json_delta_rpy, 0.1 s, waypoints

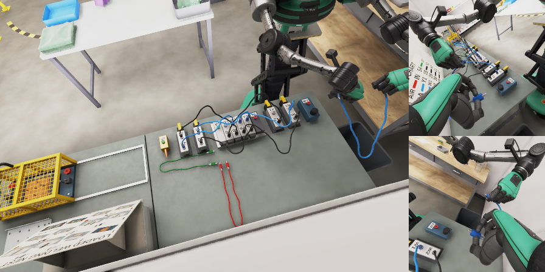R 543 -10 327, -17 -2 -99, -10 100 -1, 2, tips 18 34 106, 19 58 108, 6 45 62, -10 43 55, -22 42 50. L 530 161 328, -17 0 -99, 1 100 0, 3, tips 18 -34 106, 19 -58 108, 7 -45 63, -10 -43 56, -22 -42 51. Base. Camera 990 -513 992, -46 -4 -89, 8 99 -9

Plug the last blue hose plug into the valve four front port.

{"right": {"position": {"x": -0.2, "y": 0.2, "z": -1.6}, "rotation": {"roll": 0.0, "pitch": 0.2, "yaw": -0.1}, "grip": 0.00, "thumb": {"thumb_x": 0.7, "thumb_y": 7.8, "thumb_z": -4.2}, "index": {"index_x": 1.2, "index_y": -8.3, "index_z": -4.8}, "middle": {"middle_x": 0.0, "middle_y": -0.7, "middle_z": 0.9}, "ring": {"ring_x": -0.1, "ring_y": -0.5, "ring_z": 0.3}, "little": {"little_x": 0.4, "little_y": 0.0, "little_z": 0.0}}, "left": {"position": {"x": 1.1, "y": -0.2, "z": -0.6}, "rotation": {"roll": 0.3, "pitch": 0.0, "yaw": 0.0}, "grip": 0.01, "thumb": {"thumb_x": 0.8, "thumb_y": -7.4, "thumb_z": -3.8}, "index": {"index_x": 0.5, "index_y": 8.8, "index_z": -5.1}, "middle": {"middle_x": 0.0, "middle_y": 1.0, "middle_z": 0.6}, "ring": {"ring_x": -0.3, "ring_y": 0.7, "ring_z": -0.3}, "little": {"little_x": -0.1, "little_y": 0.0, "little_z": -0.5}}, "base": {"forward": 0.1, "left": 0.6, "turn_left": 0.0}}
